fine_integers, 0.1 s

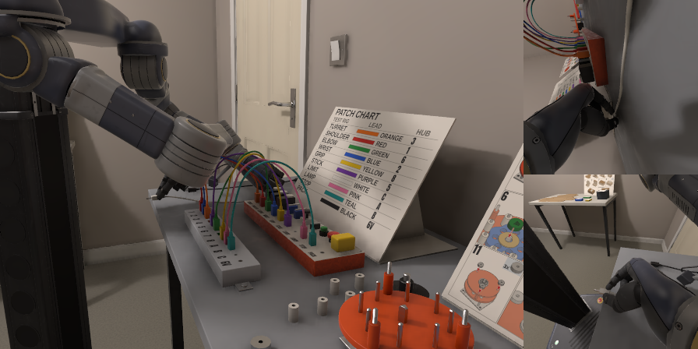R 143 127 39, -55 -29 -78, -47 89 0, 0, tips 15 35 124, 16 56 125, 6 45 64, -10 42 56, -22 42 51. L 450 247 13, 77 28 -58, -34 94 0, 0, tips 15 -37 124, 16 -58 125, 6 -44 69, -10 -40 61, -21 -40 55. Base. Camera 554 -814 316, -15 96 -22, 99 15 0
14276,12721,3937,5931,-24050,2103,33,1484,3496,12368,1610,5578,12526,640,4481,6379,-957,4198,5585,-2180,4176,5070,45000,24725,1328,-3769,21579,1950,0,1492,-3704,12408,1582,-5766,12540,627,-4376,6879,-1006,-4019,6060,-2114,-3963,5456,0,0,0

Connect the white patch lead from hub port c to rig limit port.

14280,12721,3940,5931,-24052,2104,0,1678,4779,11939,1853,4342,12000,637,4475,6356,-968,4181,5643,-2142,4138,5117,45026,24731,1354,-3752,21604,1934,0,1609,-5007,11950,1795,-4466,12080,625,-4374,6623,-1007,-4070,5785,-2102,-4002,5282,5,-4,1
